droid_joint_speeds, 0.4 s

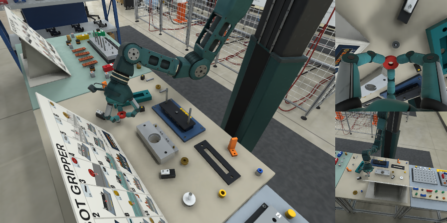R joints -12 18 98 21 -81 150, 514 134 48, 1 0 -100, -69 -72 -1, 29, tips 0 -24 135, 19 11 135, -19 11 135. Torso joints 671. Base. Camera 433 659 551, -13 -72 -68, -99 14 4

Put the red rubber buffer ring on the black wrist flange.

[-0.02, -0.51, 0.90, 0.38, -0.61, -0.37, 0.90, 0.000, 0.000, 0.000, 0.000, 0.000, 0.000, 0.000, 0.000, 0.000, 0.000, 0.000, 0.000, 0.000]
